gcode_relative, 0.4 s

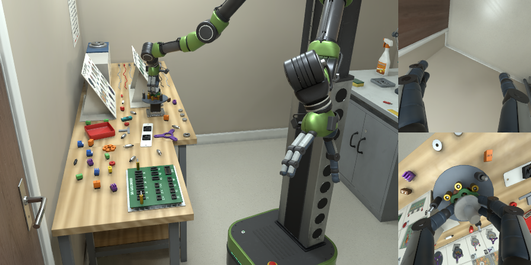R 436 -663 936, 3 3 -100, 65 76 5, 34, tips 0 -21 144, 12 30 146, -12 30 146. L 532 685 1185, 33 34 -88, -94 6 -33, 126, tips 0 75 145, 12 -74 147, -12 -74 147. Base. Camera 1101 1258 1654, -40 -81 -43, -90 44 1

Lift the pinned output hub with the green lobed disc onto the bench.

T1 G91 G1 X-1.2 Y-1.0 Z1.7 A2.6 B-1.9 C-0.1 S18.6
